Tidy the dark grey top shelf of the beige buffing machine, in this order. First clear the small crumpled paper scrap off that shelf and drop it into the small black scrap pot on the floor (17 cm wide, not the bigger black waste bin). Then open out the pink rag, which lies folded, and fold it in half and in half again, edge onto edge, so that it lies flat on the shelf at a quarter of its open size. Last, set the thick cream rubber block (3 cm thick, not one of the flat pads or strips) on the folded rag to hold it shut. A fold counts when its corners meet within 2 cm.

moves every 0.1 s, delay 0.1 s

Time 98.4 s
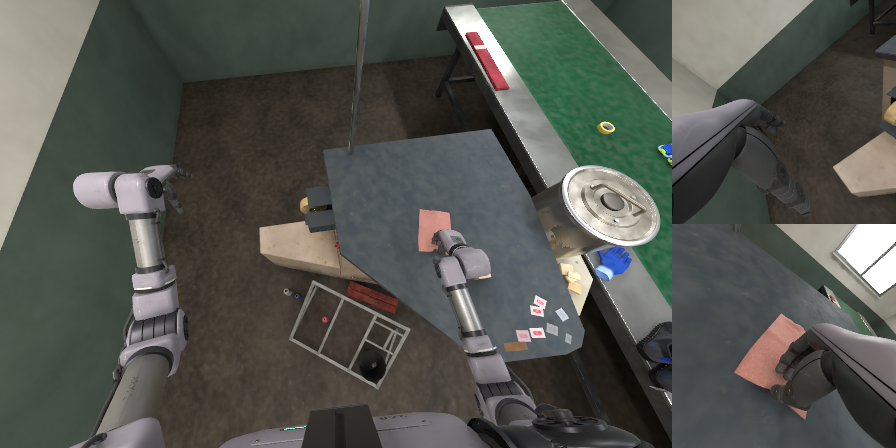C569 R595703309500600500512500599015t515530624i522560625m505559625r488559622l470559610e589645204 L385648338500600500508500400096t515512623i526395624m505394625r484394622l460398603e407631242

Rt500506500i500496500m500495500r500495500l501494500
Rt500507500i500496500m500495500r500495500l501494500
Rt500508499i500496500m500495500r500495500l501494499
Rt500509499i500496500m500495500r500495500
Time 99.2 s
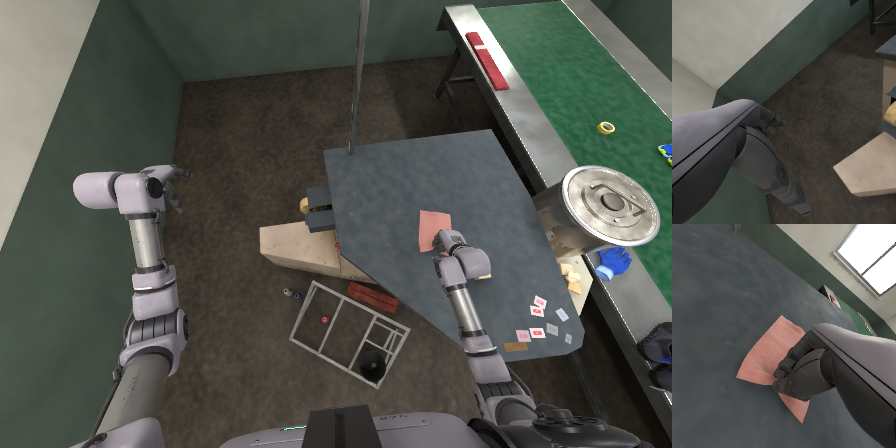C569 R595703309500600500512500599000t515537626i521552626m505549626r489548622l472548609e589645204 L385648338500600500508500400096t515512623i526395624m505394625r484394622l460398603e407631242

Rt501510497i500496498m500497498
Rt501515495i499493498m500495498
Rt502518494i499492497m500494498
hold
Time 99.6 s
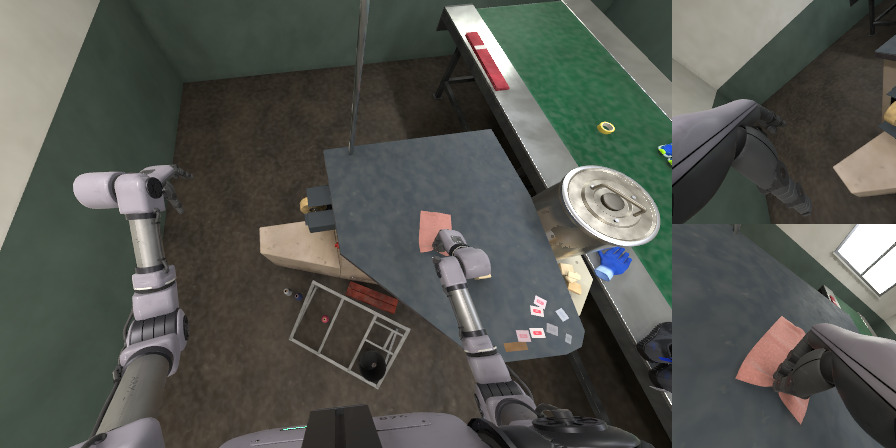C569 R595703309500600500512500599000t515538626i521550626m505548626r489547622l472548609e589645204 L385648338500600500508500400096t515512623i526395624m505394625r484394622l460398603e407631242

hold
R500499501
R501492506
R502484512
R502478516
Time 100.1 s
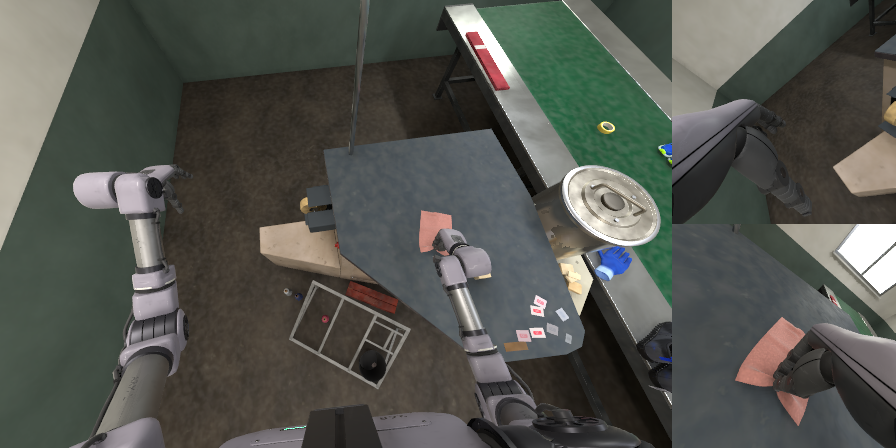C569 R596701311500600500512500599000t515539626i521550626m505548626r489547622l472548609e591645206 L385648338500600500508500400096t515512623i526395624m505394625r484394622l460398603e407631242

R501477517
R501479515
R502482512
R501489507
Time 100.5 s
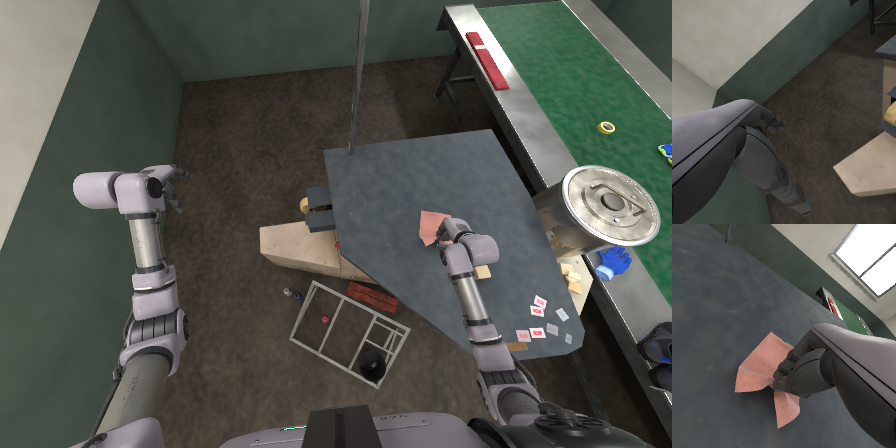C569 R596692318500600500512500599000t515539626i521550626m505548626r489547622l472548609e593644212 L385648338500600500508500400096t515512623i526395624m505394625r484394622l460398603e407631242

hold
hold
hold
hold
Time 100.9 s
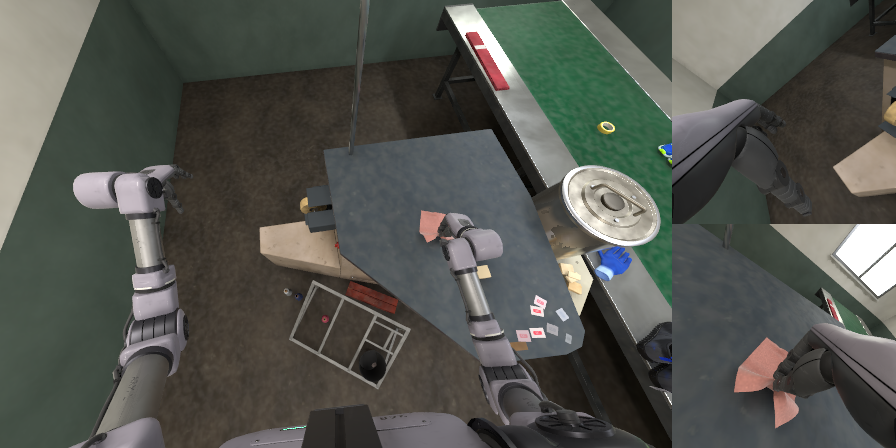C569 R596690319500600500512500599000t515539626i521550626m505548626r489547622l472548609e593644213 L385648338500600500508500400096t515512623i526395624m505394625r484394622l460398603e407631242

R504501512495503500500
R508502525489506501500
R508502532487505502500
R508507531487504502500
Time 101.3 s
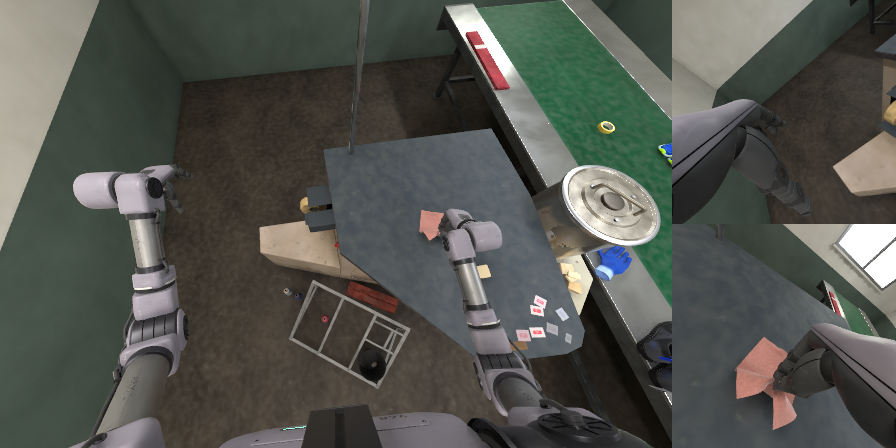C569 R598690323499600493516507598000t515539626i521550626m505548626r489547622l472548609e591644222 L385648338500600500508500400096t515512623i526395624m505394625r484394622l460398603e407631242

R507513528487502501500
R504517526488501501500
R503520520490500502500
R502519513492500501500
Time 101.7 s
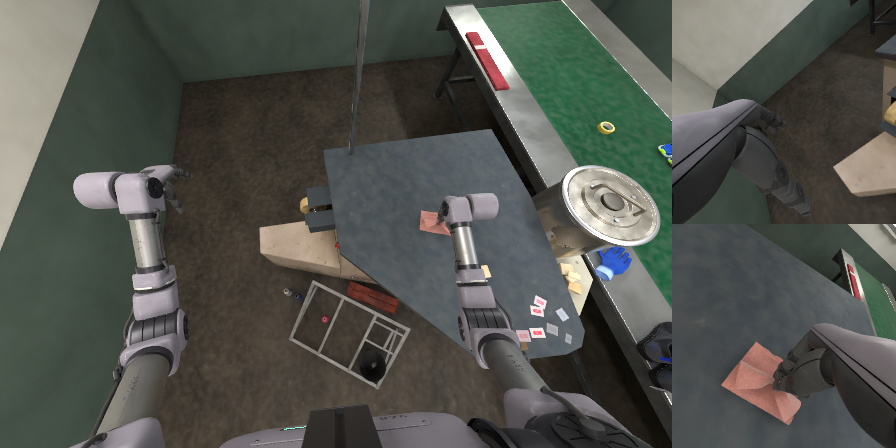C569 R601695335495596474519527594000t515539626i521551626m505548626r489547622l472548609e585641245 L385648338500600500508500400096t515512623i526395624m505394625r484394622l460398603e407631242

R501512507496500500500
hold
hold
hold
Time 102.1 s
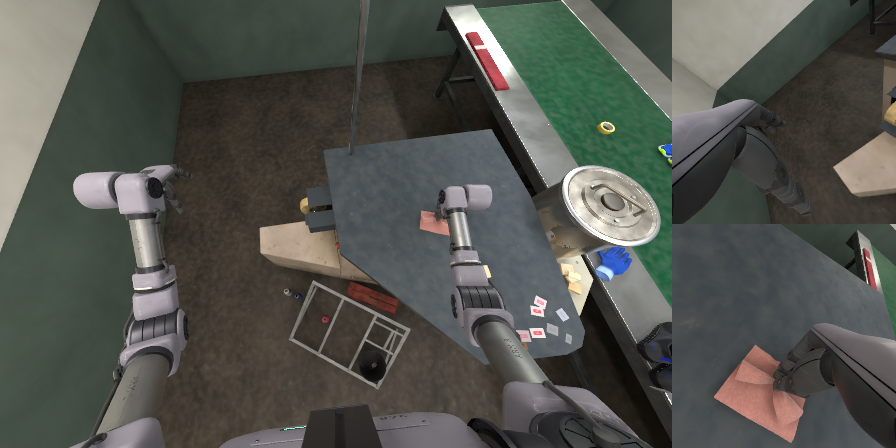C569 R602701339493594466519534592000t515539626i521551626m505548626r489547622l472548609e582637254 L385648338500600500508500400096t515512623i526395624m505394625r484394622l460398603e407631242

R500500500
Ri499492497m500496497
Rt501510496i500497498m500500498r500504500l499504501
Rt500500498i501508501m500509500r499511501l498509501
Rt500493499i501508499m500510499r499514500l497512501
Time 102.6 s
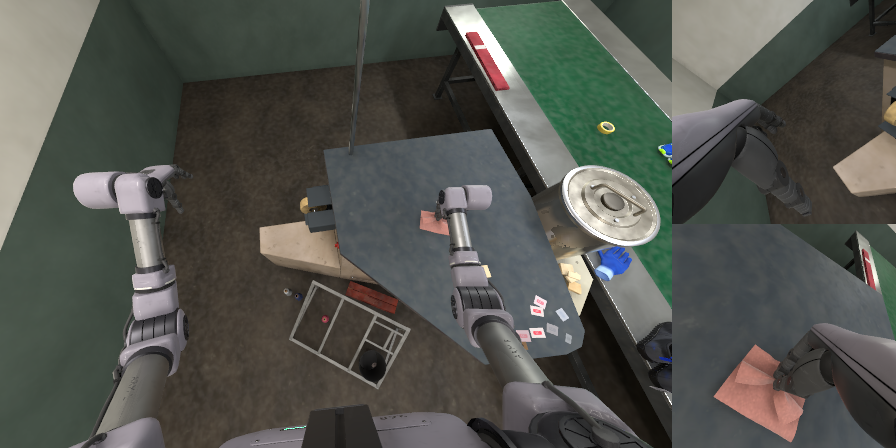C569 R602701339494594467519534592000t515540625i521552626m505549626r489549622l471550610e582638254 L385648338500600500508500400096t515512623i526395624m505394625r484394622l460398603e407631242

Rt500491499i501509499m500512499r499510500l498508500
Rt500492500r499506499
Rt500497500m500504500l499504499
hold
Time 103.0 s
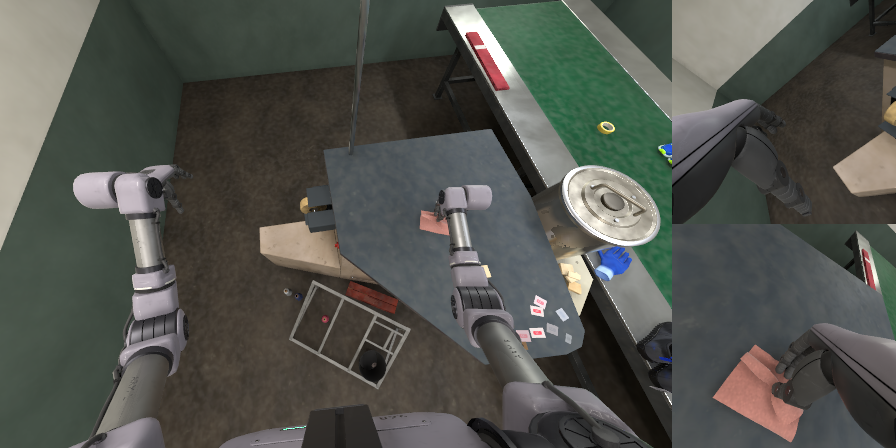C569 R602701339494594467519534592014t515532624i522561625m505562625r488561622l469560610e582638254 L385648338500600500508500400096t515512623i526395624m505394625r484394622l460398603e407631242

hold
hold
R503499514508500499500t500497500i500503500m500503500r500503500l499503500
R506496527516498497500m500502500
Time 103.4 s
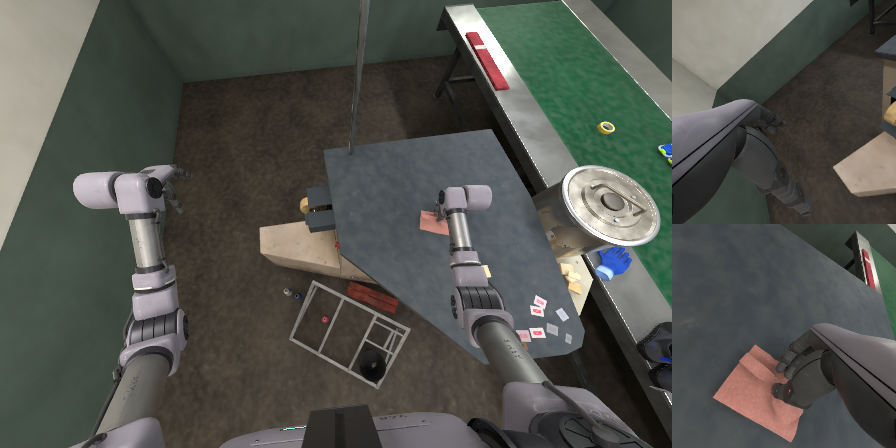C569 R602701339494595468519532593015t515532624i522562625m505562625r488562621l469563609e582638254 L385648338500600500508500400096t515512623i526395624m505394625r484394622l460398603e407631242

R506480527519492497500t500494500i501505500m500505500r499506500l499505500
R504467519520484498500t500494500i500505500m500505500r499506500l499505500
R502470506515476500500
R499481496509470501500
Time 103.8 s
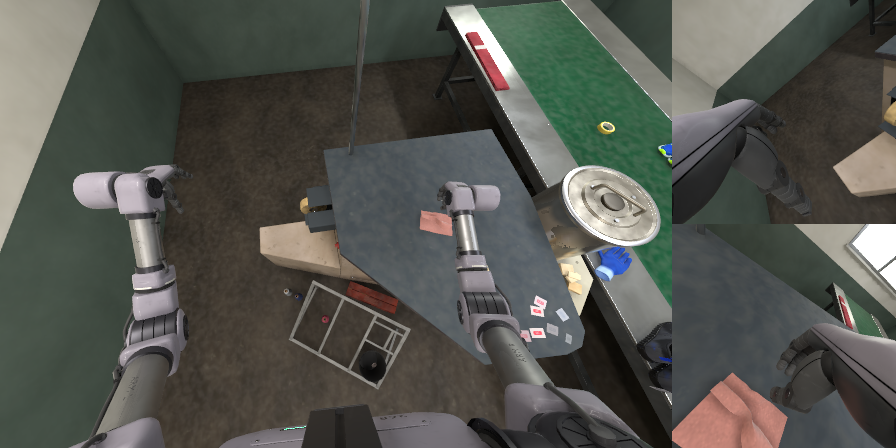C569 R604691350500600494503506600027t515526624i522568625m505568625r487569621l467569609e585638251 L385648338500600500508500400096t515512623i526395624m505394625r484394622l460398603e407631242

R498491491504467501500l500501500
R498497489501466501500
R498499487500465501500
R498500487500465501500
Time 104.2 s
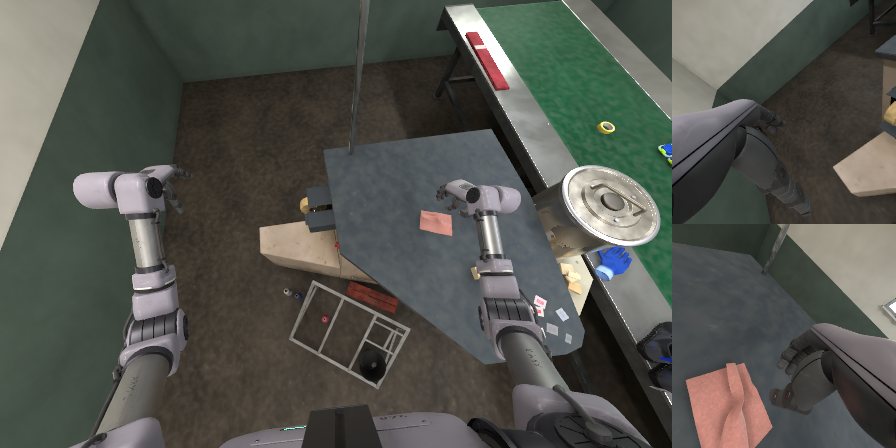C569 R603688346501600500456501590029t515524624i522569625m505569625r487570621l467570609e595635247 L385648338500600500508500400096t515512623i526395624m505394625r484394622l460398603e407631242

R498501486500465501500
R497501486500465501500
R497501486500465501500
R497501486499466501500
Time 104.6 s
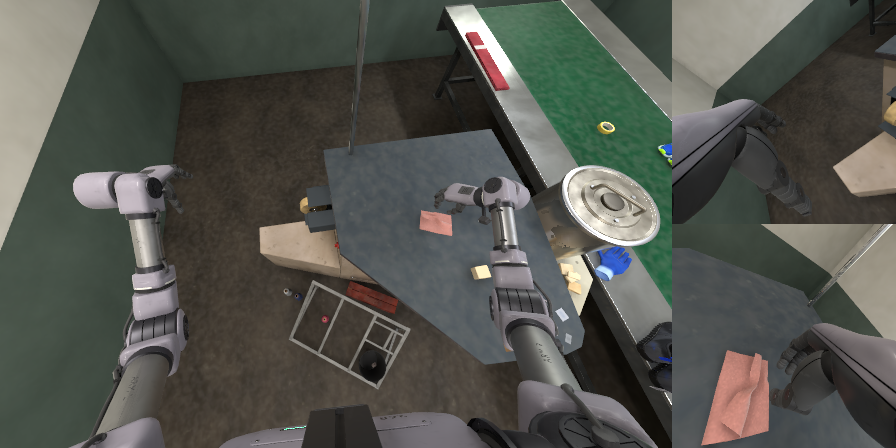C569 R602689340501600501417500556029t515524624i522569625m505569625r487570621l467570609e600630252 L385648338500600500508500400096t515512623i526395624m505394625r484394622l460398603e407631242

R498500489499472500500
R498500491499478500500
R499501494499487500500
hold
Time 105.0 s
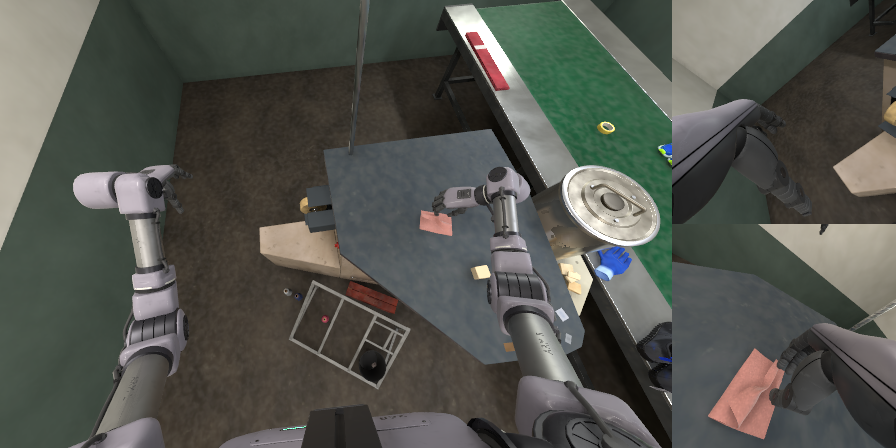C569 R601689336500600501402500521029t515524624i522569625m505569625r487570621l467570609e598626260 L385648338500600500508500400096t515512623i526395624m505394625r484394622l460398603e407631242

hold
hold
R501500498501512501500t500501500m500499500r500499500l500498500
R502501496502524501500t500504500i500497500m500496500r500496500l501495500
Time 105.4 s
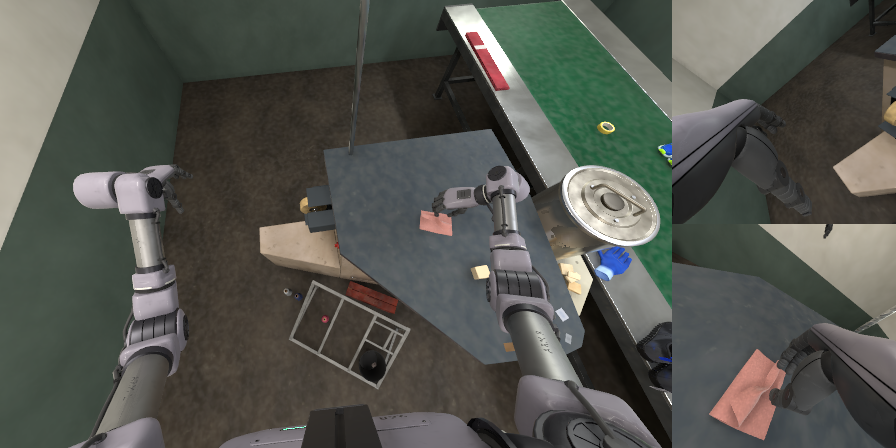C569 R601689336500600500402500522029t515524624i522569625m505569625r487570621l467570609e597626261 L385648338500600500508500400096t515512623i526395624m505394625r484394622l460398603e407631242

R503503492502530501500
R502502493503533501500t500504500i500497500m500496500r500496500l501496500
R502501493503535502500t500504500i500497500m500496500r500496500l501496500
R502501493503535502500i500497500m500496500r500496500l501496500
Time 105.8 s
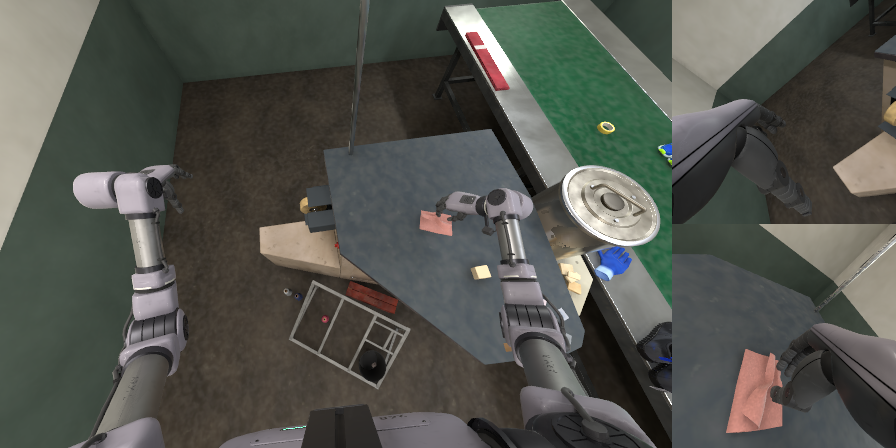C569 R602689334501600503422498563022t515529624i522566625m505565625r488566621l468565609e604632244 L385648338500600500508500400096t515512623i526395624m505394625r484394622l460398603e407631242

R502502494503534502500t500503500i500497500m500496500r500496500l501496500
R502502494504534501500t500503500i500497500m500496500r500496500l501496500
R502502494504535501500t500504500i500497500m500496500r500496500l501496500
R501502494504535501500t500504500i500497500m500496500r500496500
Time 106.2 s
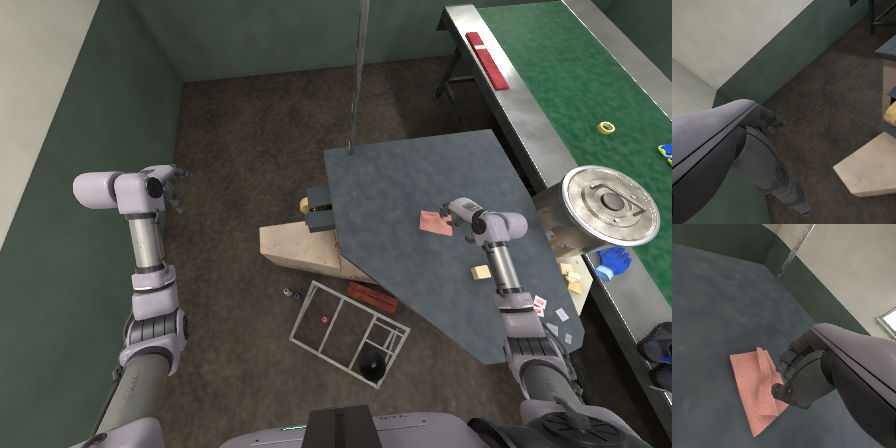C569 R604690331501600507463494593014t515532624i522562625m505560625r488561621l469560609e605636227 L385648338500600500508500400096t515512623i526395624m505394625r484394622l460398603e407631242

R502502495503535501500t500504500i500496500r500497500l500499500
R501502494503536501500
R501503495503535501500t500499500i500500501
R501505495503534501500t500504499i500499500m500499500
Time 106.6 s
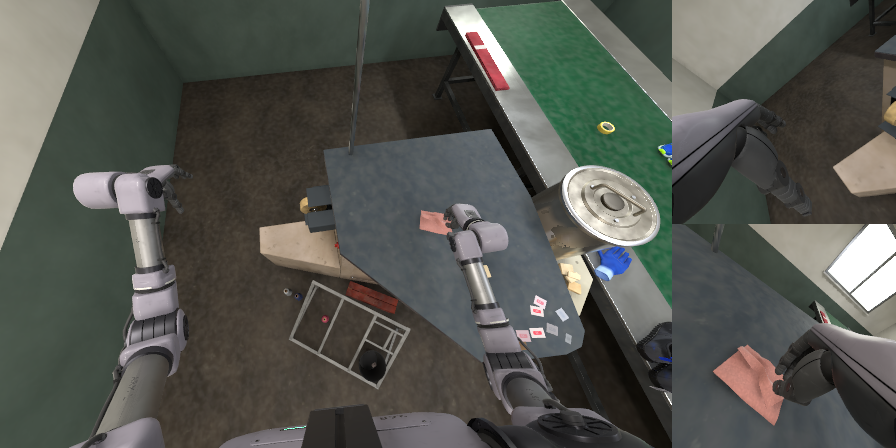C569 R604691329503599510514489598006t515537624i521558625m505556625r488557621l470558609e596642219 L385648338500600500508500400096t515512623i526395624m505394625r484394622l460398603e407631242

R502512495502529500500t500501500m500500501
R502520495502522500500m500501500
R501525496501512500500t501504499i500496499m500499499
R500525498t500499500i500501500m500500499
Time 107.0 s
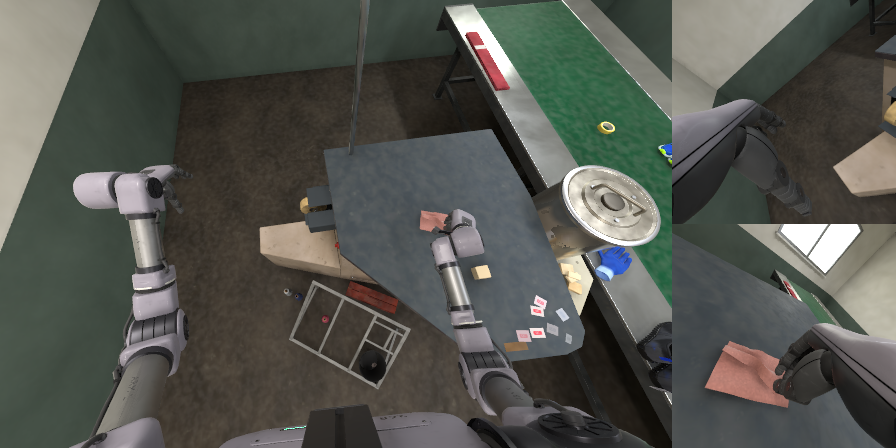C569 R605697327506599512549487586004t515538624i521558625m505556625r488557621l470558609e584647219 L385648338500600500508500400096t515512623i526395624m505394625r484394622l460398603e407631242

R500516500i500499500
Rt500498501m500501501
Ri500501500r500499500l500499500
Rt500504499i500499500m500499500r500496500l501496500
Rt501509497i500496499m500497499r500495500l501495500
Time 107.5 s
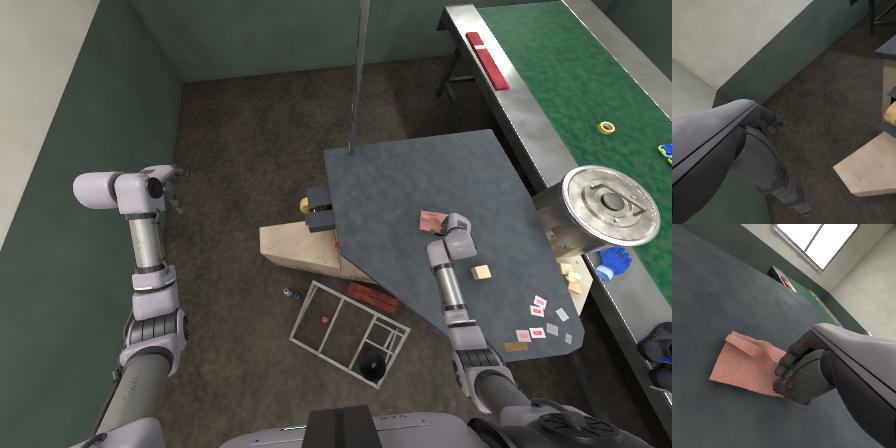C569 R605702327506599512551487585004t515537624i521557625m505557625r488557621l470558609e581648219 L385648338500600500508500400096t515512623i526395624m505394625r484394622l460398603e407631242

R500501500
Rt500504498i500498499
R500502500t499494502i500502501m500502501r500504500l499504500
R500500500
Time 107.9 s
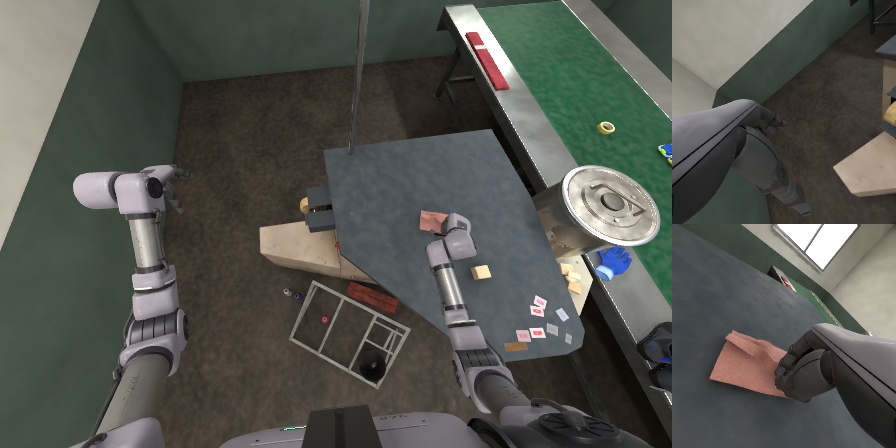C569 R605702327506599512551487585000t516544622i521555625m505554624r489552621l471553609e581648219 L385648338500600500508500400096t515512623i526395624m505394625r484394622l460398603e407631242

hold
hold
hold
hold
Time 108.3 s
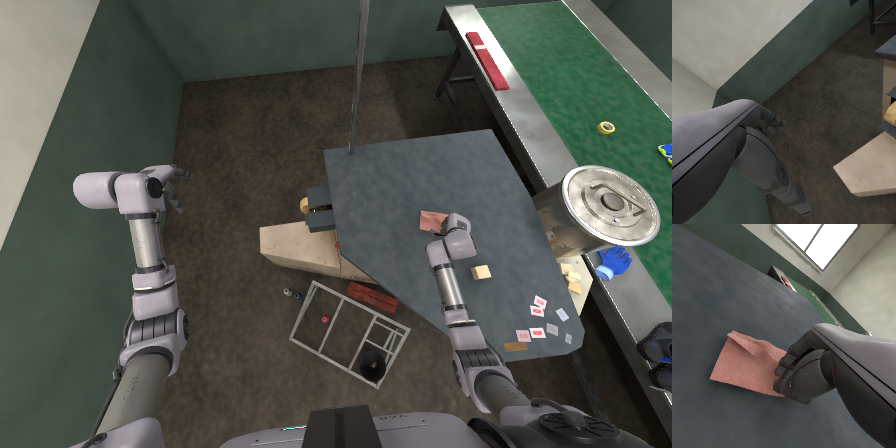C569 R605702327506599512551487585004t515538624i521557626m505556626r488556621l470557609e581648219 L385648338500600500508500400096t515512623i526395624m505394625r484394622l460398603e407631242

R500497500
R502485501t500496500i500503500m500504500r500504500l499504500
R505473502500499500500t500498500i500501500m500501500r500502500l500502500
R511474504497493501500t500495500i500504500m500504500r500504500l499504500
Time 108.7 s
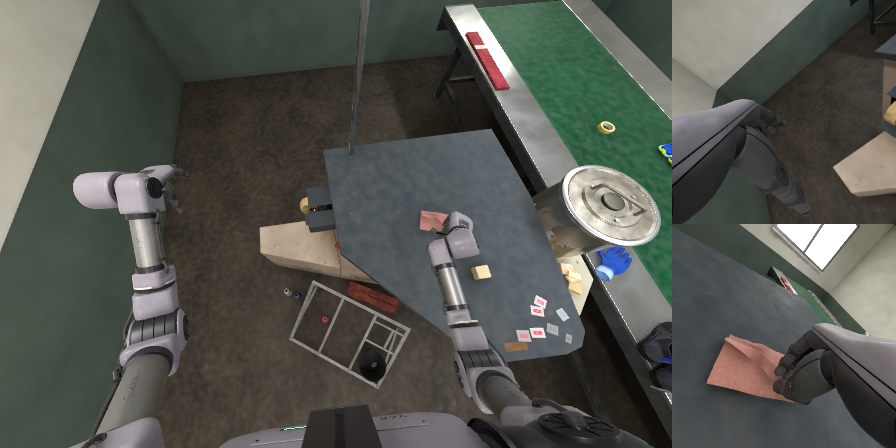C569 R606698327506599512550487585007t515536624i521558625m505558625r488558621l469559609e582648219 L385648338500600500508500400096t515512623i526395624m505394625r484394622l460398603e407631242

R517481506495487502500t500493500i501506500m500506500r499506500l499506500
R523485509494484502500t500490500i501510500m500510500r499509500l498508500
R524488509493484502500t500492500i501509500m500509500r499509500l498508500
R522489509494485502500
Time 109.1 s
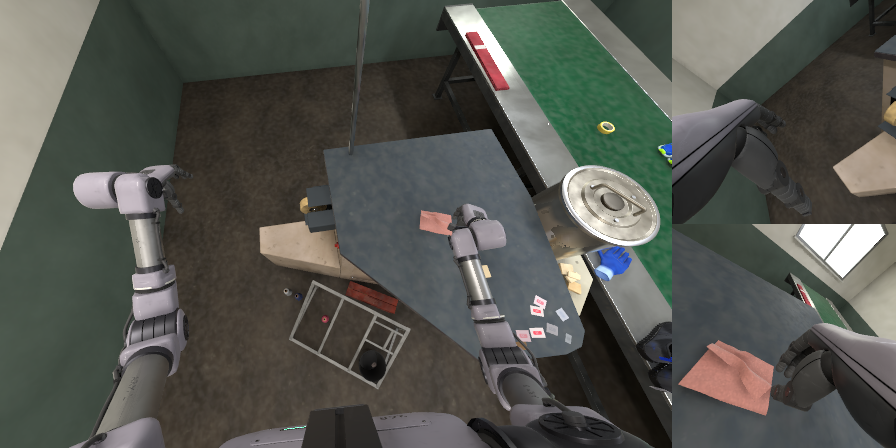C569 R613690329502600505534494594023t515528624i522565625m505566625r488566621l468566609e594643222 L385648338500600500508500400096t515512623i526395624m505394625r484394622l460398603e407631242

R517491507496489502500
R509495503498494501500
hold
R500500500
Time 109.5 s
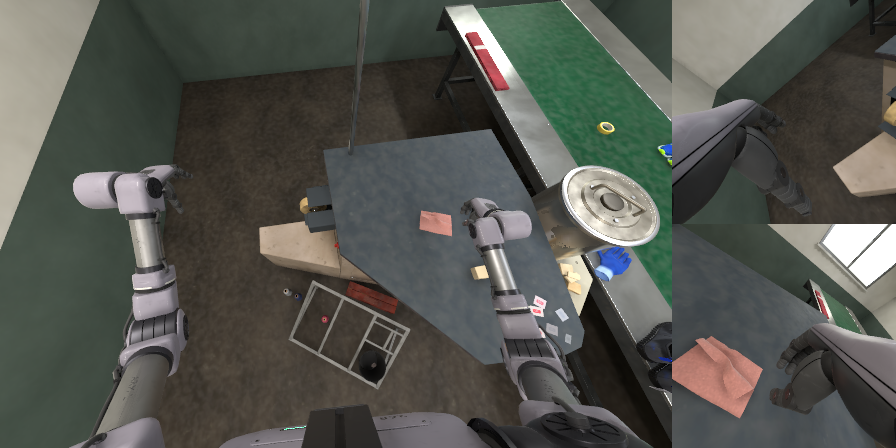C569 R619687331500600500520500598029t514525624i522569625m505569625r487570621l467570609e604637226 L385648338500600500508500400096t515512623i526395624m505394625r484394622l460398603e407631242

R500500501500500500500
hold
R498501499500501500500t501502500i500498500m500498500r500499500l500498500
R490504495502507499500t501506500i499494500m500494500r500495500l501495500
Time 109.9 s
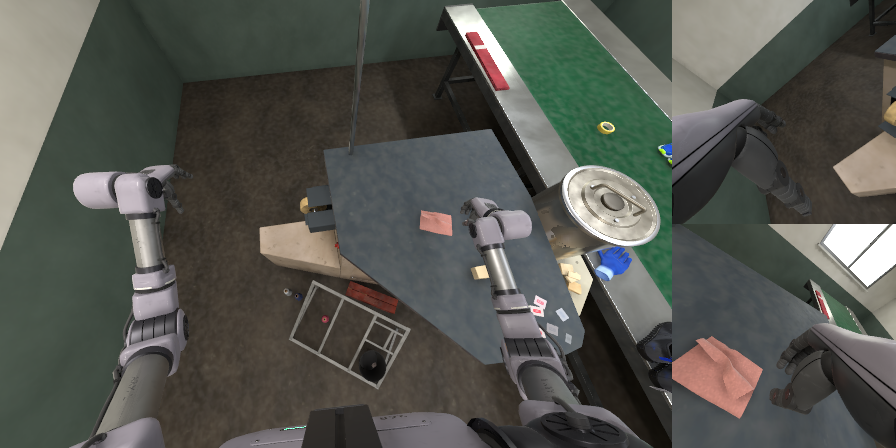C569 R619687332500600500520500598029t514525624i522569625m505569625r487570621l467570609e604637227 L385648338500600500508500400096t515512623i526395624m505394625r484394622l460398603e407631242

R480509492505514498500t500509500i499491500m500491500r501492500l502492500
R472513490507519497500t500504500i499494500m500494500r501490500l501495500
R472515490508521497500t500504500i499494500m500494500r500495500l501495500
R478520492506515498500t500503500r500496500l501496500
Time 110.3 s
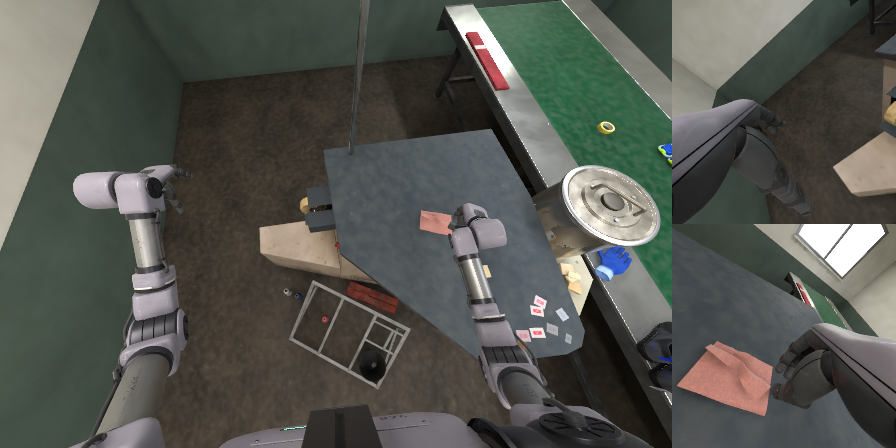C569 R609692328505599509545490589014t515532624i522561626m505561626r488560622l469563609e589645220 L385648338500600500508500400096t515512623i526395624m505394625r484394622l460398603e407631242

R487526495503507499500t500504500r500498500
R494525498501503499500t500502499i500497499m500498499
R497519500t501506498i500496499m500497499
R500510500t500501500i500499500m500499500
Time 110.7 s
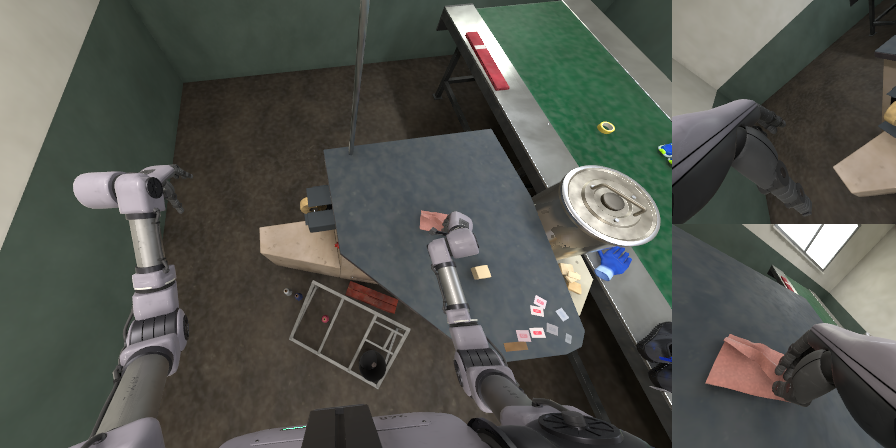C569 R606701327507599511551487585007t515535624i521557625m505558625r488559622l469559609e582648220 L385648338500600500508500400096t515512623i526395624m505394625r484394622l460398603e407631242

Ri500501500
Rt500497501i500501500r500499500l500499500
Rt500503499i500497499m500498499r500495500l501496500
Rr501493500l501493500
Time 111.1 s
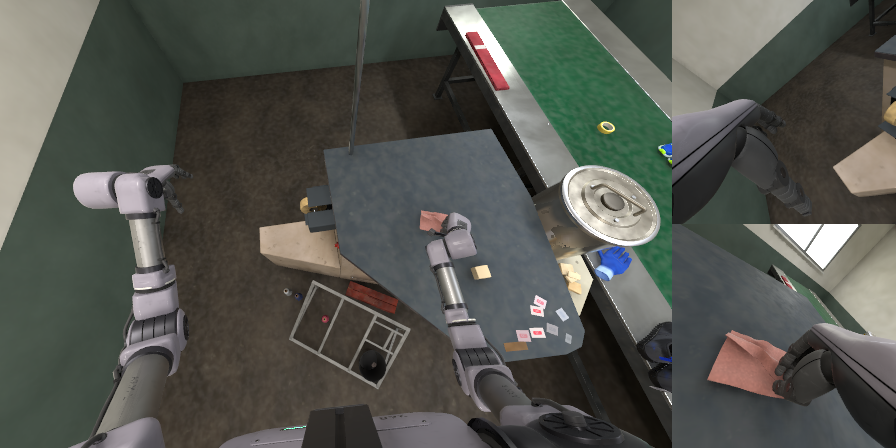C569 R606703327507599511550487585006t515536624i521557625m505557625r488558622l469559609e581648220 L385648338500600500508500400096t515512623i526395624m505394625r484394622l460398603e407631242

Rl501495500
R500500501499500501500t500501500i500501500m500501500r500499500l500498500
R500500502t500497501i500504501m500503501r500505500l499504500
Rt500495501i500505501m500504501r499508500l499505500
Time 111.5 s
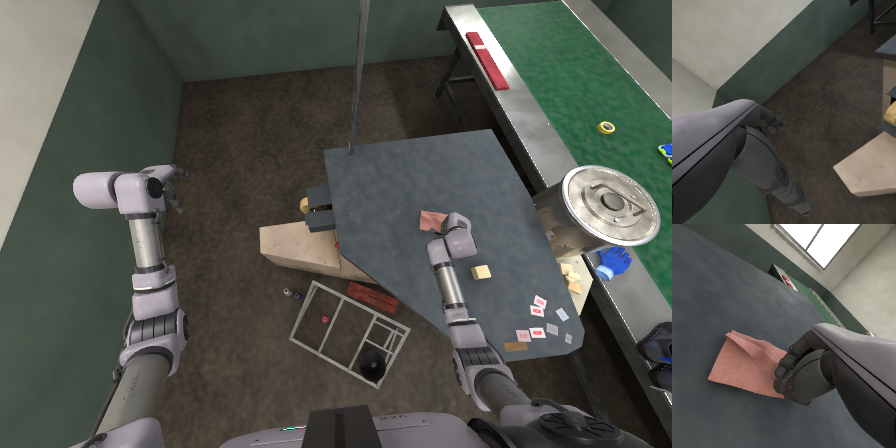C569 R606703327506599510551488585001t515539623i521554624m505556624r489552622l471553609e581648220 L385648338500600500508500400096t515512623i526395624m505394625r484394622l460398603e407631242

R500502500t500495501i500504501l499505500
R501503501499501501500t500495500i500504500m500504500r500505500l499506500
R501502502498501501500t500497501i500502500m500502500r500502500l499504500
R501503502498500501500t500494501i500505500m500505500r500505500l499506500
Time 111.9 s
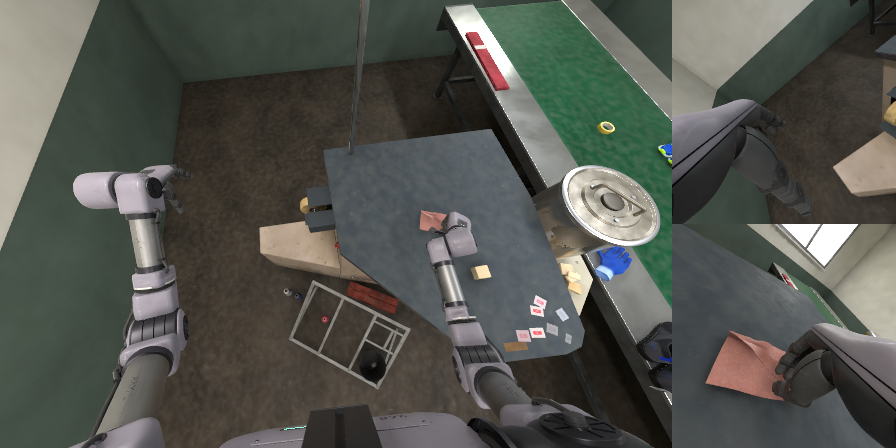C569 R606703328505599509551489585011t515534624i522560625m505560625r488560622l469560609e581648221 L385648338500600500508500400096t515512623i526395624m505394625r484394622l460398603e407631242

R501502502i500502500m500502500r500502500l499503500
R502502502498500501500t500492500i500505500m500505500r500505500l499505500
R502502502t500495500i500501500m500501500r500501500l500501500
R502502502t500492500i500504500m500504500r500504500l499503500
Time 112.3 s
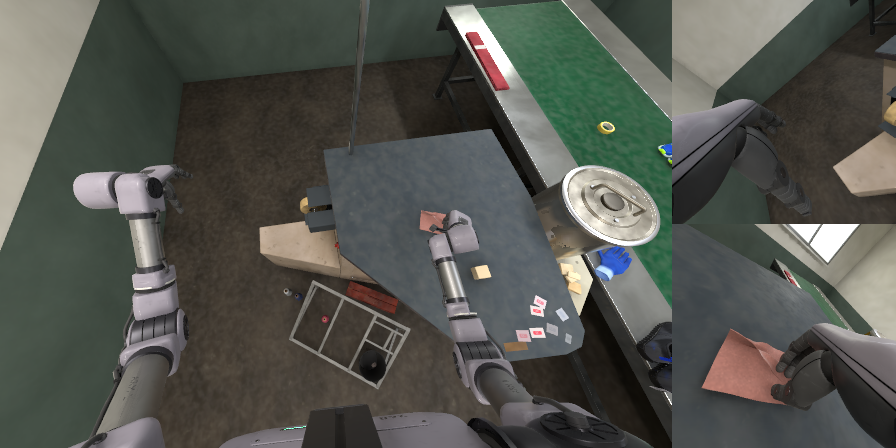C569 R607703329504600507551492586021t515529624i522564625m505565625r488565622l468566609e582647224 L385648338500600500508500400096t515512623i526395624m505394625r484394622l460398603e407631242

R501502502499500501500i500502500m500502500r500502500
R501502502t500491500i500505500m500505500r500505500l499505500
R502502502499500500500t500493501i500503500m500503500r500503500l499503500
R502502502499500500500t500491500i501506500m500505500r500505500l499505500
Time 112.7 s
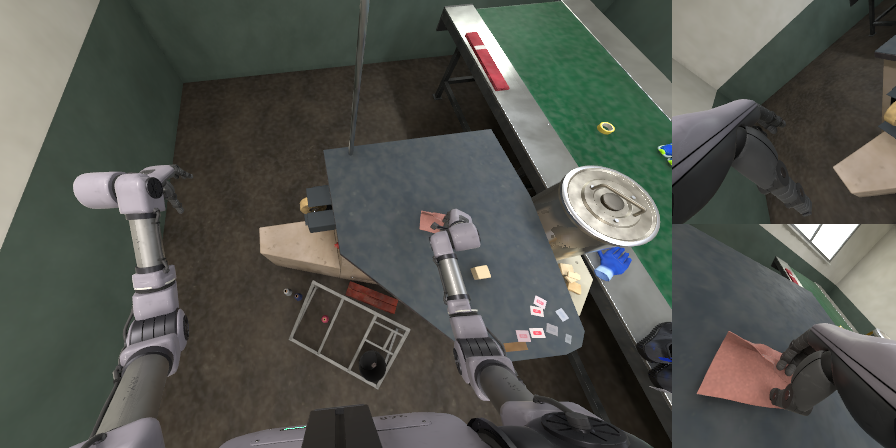C569 R607703330503600505551494586030t515523624i522568625m505568625r487569622l467570609e582647226 L385648338500600500508500400096t515512623i526395624m505394625r484394622l460398603e407631242

R501502502t500493501i500504500m500503500r500503500l499502500
R501502502t500490500i501507500m500506500r500505500l499505500
R501502502499500500500t500493500i500503500r500503500l499503500
R502502502t501491500i500505500m500507500r500505500l499505500
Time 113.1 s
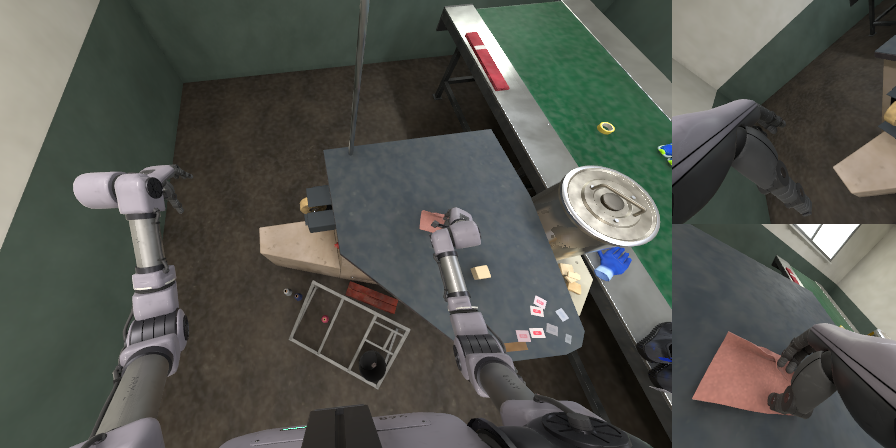C569 R608703331503600505551495586041t515517624i523574625m505573625r487573622l466574609e583647227 L385648338500600500508500400096t515512623i526395624m505394625r484394622l460398603e407631242

R502502502499500501500i500502500m500503500
R502502502t501492500i500505500m500505500r499506500l499505500
R501502502i500503500m500502500r500503500
R501502501499500500500t500493500i501506500m500505500r499506500l499505500
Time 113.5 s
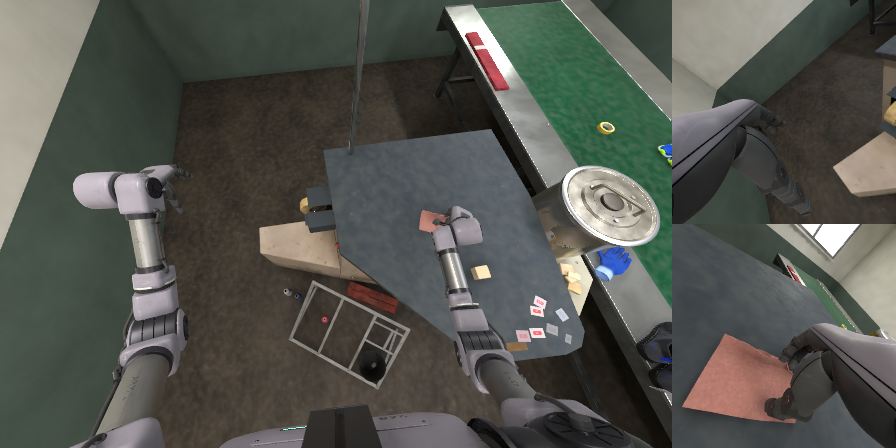C569 R609703333502600503551496586055t516509624i523578625m505579625r486579622l465579609e583646230 L385648338500600500508500400096t515512623i526395624m505394625r484394622l460398603e407631242

R501502502t500496500i500503500m500503500r500502500l499503500
R502502502t500494500i500505500m500506500r500505500l499505500
R501502502500500500500t500497500i500502500m500503500r500502500l500502500
R501502502t500495500i500505500m500505500r499506500l499505500
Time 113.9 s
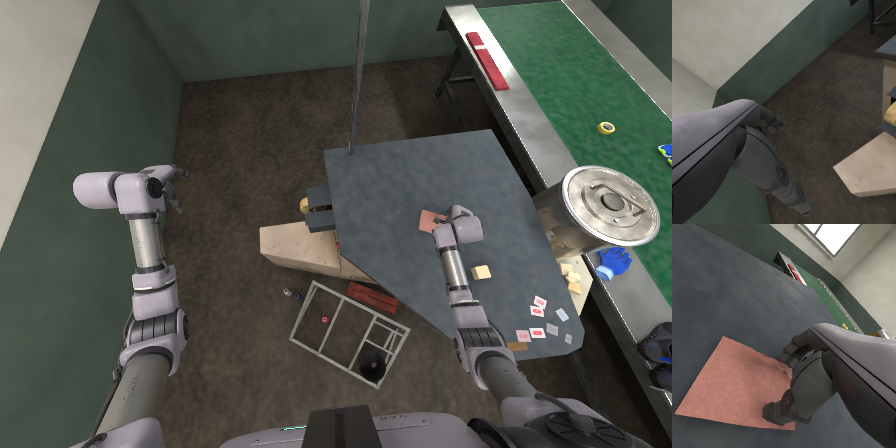C569 R610703334501600502551497586064t516504624i524583625m505583625r486583622l464584609e583646231 L385648338500600500508500400096t515512623i526395624m505394625r484394622l460398603e407631242

R501502502499500501500t499498500i500503500m500502500r500503500l500502500
R502502502t500496500i501506500m500505500r499506500l500502500
R502501502t500494500i501507500m500507500r499506500l499505499
R501501501t500496500m500506500l499504499
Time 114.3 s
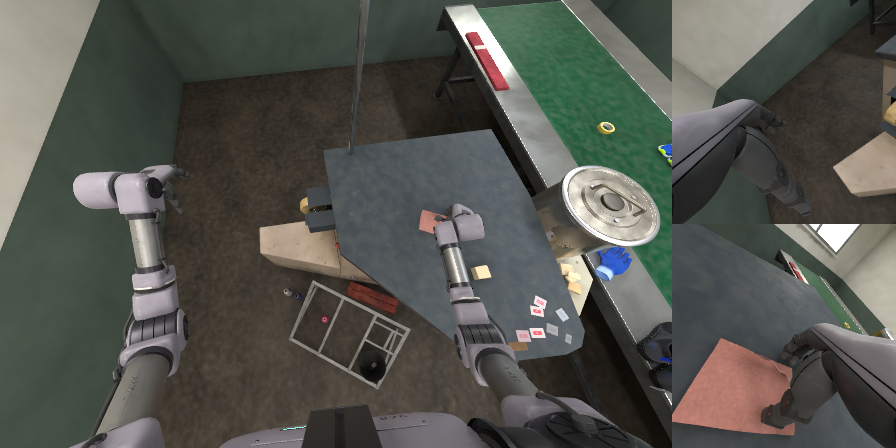C569 R610703335500600501551499586073t515500624i524588625m505588625r486588622l464587610e584645233 L385648338500600500508500400096t515512623i526395624m505394625r484394622l460398603e407631242

Rl499504499
hold
Rt500501500
Rt500502500
R500497500t500504501i500497500m500497500r500498500l501497501
R500488499t500508501i499493500m500494500r501494500l501494501
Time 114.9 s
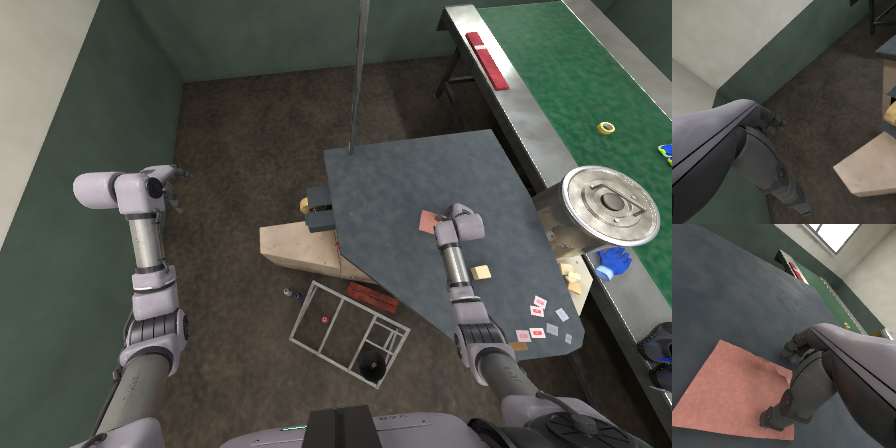C569 R610703335500600501551499586080t515498624i525593625m505592625r485592622l463591608e584645233 L385648338500600500508500400096t515512623i526395624m505394625r484394622l460398603e407631242

R503479498501499499500t500511500i499490500m500491500r501491500l502491501
R511479493501496499500t500512500i499489500m500489500r501489500l502491500
R517482489502492499500t500511500i499489500m500489500r501489500l501494499
R518487488502492498500t500510500i499489500m500489500r501489500
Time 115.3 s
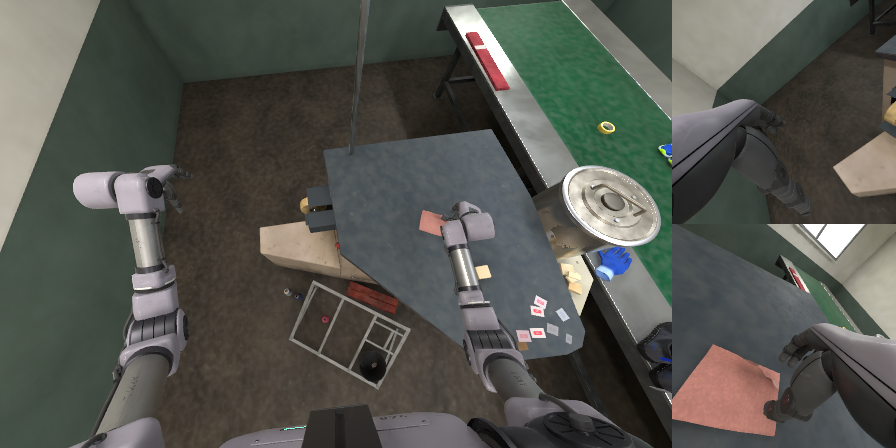C569 R613696333501600502548497588057t515510624i524581625m505582625r486582622l465578611e588644230 L385648338500600500508500400096t515512623i526395624m505394625r484394622l460398603e407631242

R514491491502493499500t500510500i499489500m500489500r501489500l501497499
R507496495t500510500i499489500m500489500r501489500l501494499
Rt500510500i500495500m500495500r500495500l502491499
R500500500500500500500t500509500i500495500m500495500r500495500l502491500
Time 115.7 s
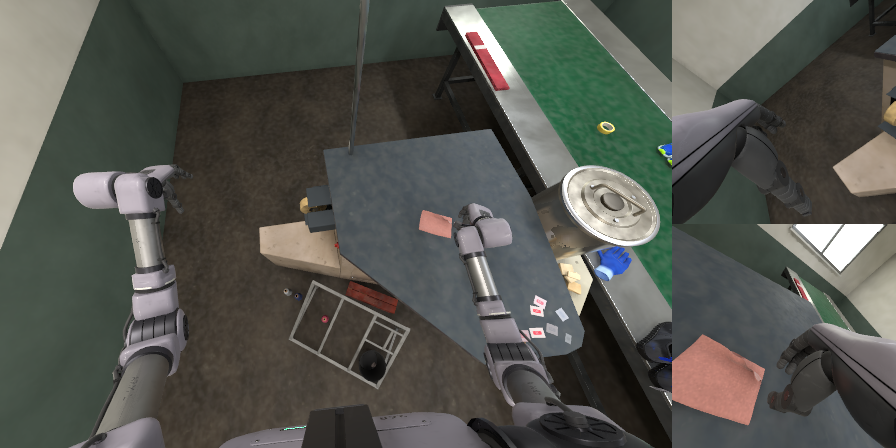C569 R618692329502600505540495591031t515522624i522568625m505568625r487568622l467573609e597641224 L385648338500600500508500400096t515512623i526395624m505394625r484394622l460398603e406631242

Rt500504500m500497500l501496500
Ri500499500m500499500l501498500
Rt500504499i500497500m500499500l500499500
R495501499501498499500t500501500i500499500r500499500
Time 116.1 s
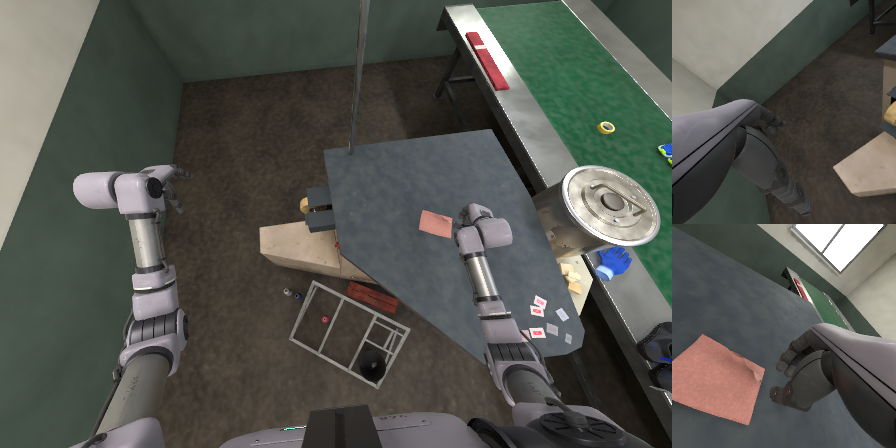C569 R618692330503600505540494591023t515527625i522565625m505565625r488565622l468566609e597641224 L385648338500600500508500400096t515512623i526395624m505394625r484394622l460398603e407631242

R485501496504494498500t500504500i500496500m500495500r500495500l501496500
R479507493506492498500t500503500i500495500l501495500
R484518494505493499500t500504500m500495500r500495500l501495500
R491524497t500504500m500496500
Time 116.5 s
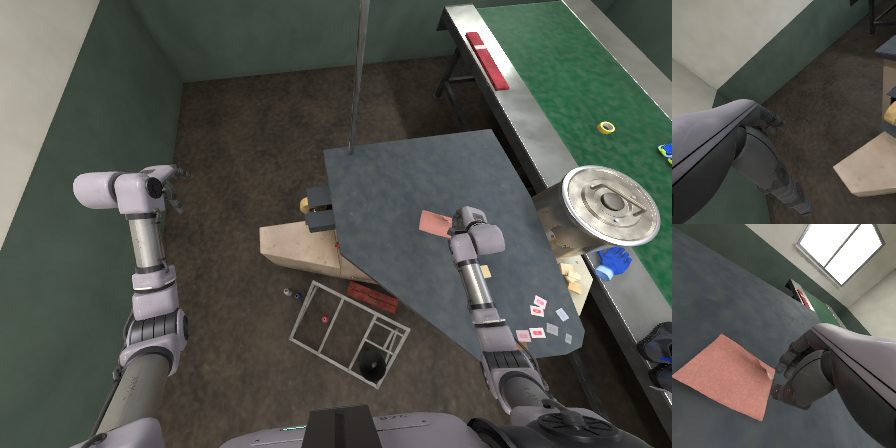C569 R612695328504599511532488594015t515531624i522560625m505561625r488561622l469562609e595643219 L385648338500600500508500400096t515512623i526395624m505394625r484394622l460398603e407631242

R497521500501499500500t500503499m500499499
R499514500t499500500m500499500
R500507500t499500500r500499500l500499500
Rt500504499i500497499m500499500r500495500l501496500
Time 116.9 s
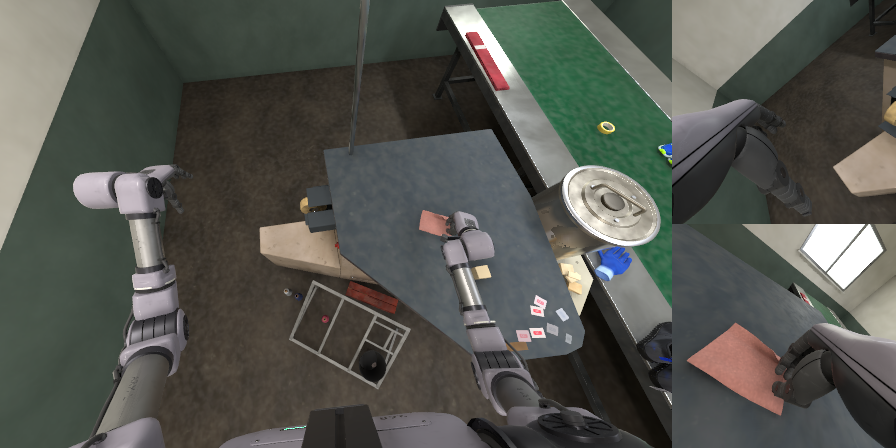C569 R611702328504599513530487594010t515534624i521559625m505559625r488559622l469560609e591645219 L385648338500600500508500400096t515512623i526395624m505394625r484394622l460398603e407631242

Rt501509497i500495498m500498499r501494500l501495500
Rt501511497i500494498m500497499
hold
Rt500503499i500499500
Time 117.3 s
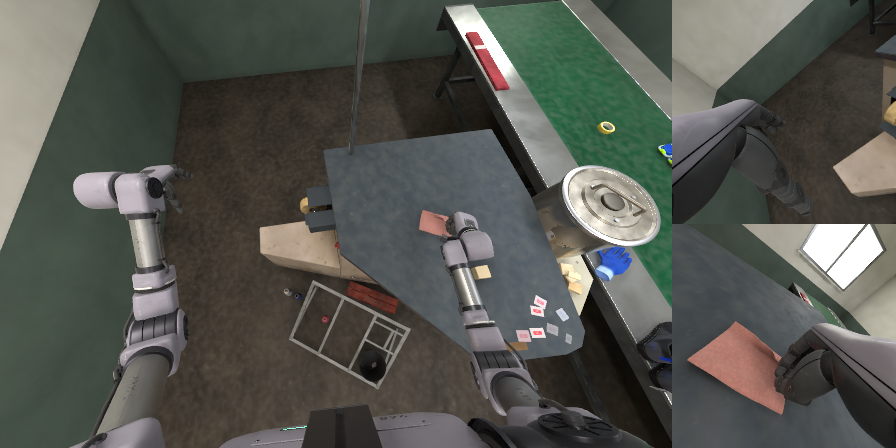C569 R611702328504599513530487594000t516542622i521554624m505557624r489553622l470555609e590645219 L385648338500600500508500400096t515512623i526395624m505394625r484394622l460398603e407631242

R501501500t500498501i500501501m500501501r500503500l500502500
R501502500t500493502i500504501m500503501r499506500l499505500
R500502500t500491503i500505501m500504501r499507500l499506500
R500502501499500500500t500491502i501506501m500504501r499506500l499506500
